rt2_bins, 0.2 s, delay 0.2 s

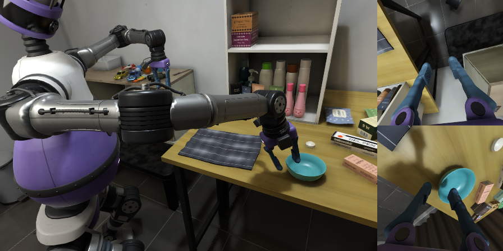R 693 -356 64, 33 -5 -94, 93 -13 33, 38. L 420 215 176, 0 0 -100, -70 71 0, 38. Camera 334 -808 510, 15 86 -49, 96 -24 -12

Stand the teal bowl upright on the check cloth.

0 131 128 119 128 128 128 158 128 128 128 128 128 128 157
